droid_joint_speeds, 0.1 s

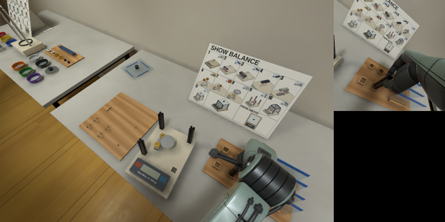R joints -4 11 100 5 -74 -8, 644 74 125, 0 0 -100, 98 20 0, 0, tips 20 42 148, 22 69 150, 8 54 76, -13 51 68. Torso joints 692. Base. Camera 347 68 661, 34 50 -79, 80 -60 -3

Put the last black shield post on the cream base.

[0.00, 0.04, 0.10, 0.00, -0.14, 0.01, 1.00, 0.000, 0.000, 0.000, 0.000, 0.000, 0.000, 0.000, 0.000, 0.000, 0.000, 0.000, 0.000, 0.000, 0.000, 0.000, 0.00]
